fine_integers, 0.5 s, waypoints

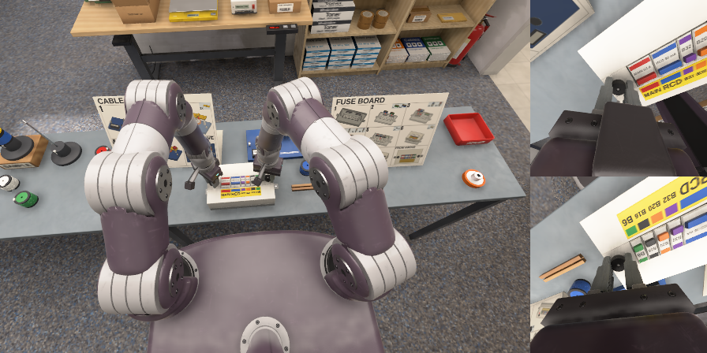R 429 -50 87, 1 -1 -100, 29 96 0, 23. L 429 157 88, 0 0 -100, -66 -75 0, 23. Base. Camera 8 -5 913, 46 -4 -89, -8 -100 0
42912,-4995,8727,4564,31002,-80,2338,42895,15736,8789,29364,-11093,46,2339,0,0,0

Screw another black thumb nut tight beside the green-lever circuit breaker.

42872,-5025,8736,19456,24563,153,1547,42641,15798,8693,19854,-24340,-47,1549,-39,57,1
